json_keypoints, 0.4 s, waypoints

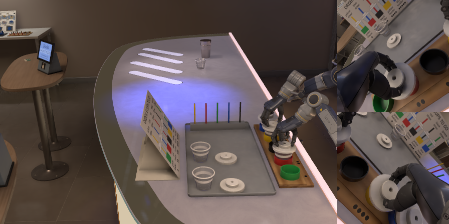R 442 -114 107, 2 -4 -100, 97 26 0, 46, tips 15 13 125, 24 74 126, 6 74 125, -10 43 57, -22 41 52. L 445 108 111, 1 -1 -100, -99 16 -1, 46, tips 15 -14 125, 24 -74 126, 7 -75 125, -10 -42 57, -22 -41 52. Base. Camera 905 1629 917, 2 -92 -39, -100 -1 -4
{"right": {"points": [440.6, -109.1, 227.2, 410.7, -122.4, 107.1, 474.3, -105.5, 107.4], "thumb": [15.0, 13.5, 124.8], "index": [23.6, 74.3, 125.5], "middle": [6.3, 74.3, 125.2], "ring": [-9.9, 42.7, 57.2], "little": [-21.8, 41.4, 52.3]}, "left": {"points": [443.6, 108.5, 230.7, 412.6, 112.9, 110.3, 477.4, 102.5, 111.2], "thumb": [14.6, -13.9, 124.6], "index": [23.8, -74.5, 125.7], "middle": [6.7, -74.6, 125.2], "ring": [-10.2, -42.4, 57.0], "little": [-21.6, -41.0, 51.8]}, "base": [0.0, 0.0, 0.000]}

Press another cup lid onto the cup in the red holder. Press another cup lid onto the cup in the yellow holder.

{"right": {"points": [439.0, -109.2, 212.7, 416.4, -120.6, 92.7, 465.5, -107.5, 93.0], "thumb": [15.3, 22.4, 124.2], "index": [23.1, 70.5, 125.0], "middle": [6.2, 69.6, 124.0], "ring": [-10.0, 42.9, 56.9], "little": [-21.4, 41.5, 52.3]}, "left": {"points": [442.6, 109.4, 213.4, 417.5, 113.1, 93.3, 468.4, 105.0, 93.5], "thumb": [14.7, -24.0, 123.7], "index": [23.8, -71.2, 124.6], "middle": [6.6, -69.3, 123.9], "ring": [-10.5, -41.8, 57.6], "little": [-21.0, -40.1, 52.5]}, "base": [-0.2, -0.1, 0.000]}
